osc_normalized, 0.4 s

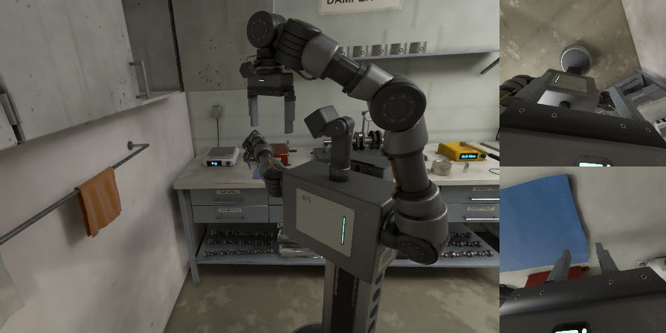R -329 -878 949, -32 -21 -93, 66 -75 -6, 47. L 314 -40 1469, 0 0 -100, 0 -100 0, 110. Camera 764 424 1611, -59 -73 -36, -76 64 -6

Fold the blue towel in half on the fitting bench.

[-0.006, -0.009, -0.113, -0.001, 0.013, 0.000, 0.15, 0.000, 0.000, 0.000, 0.000, 0.000, 0.000, -1.00]
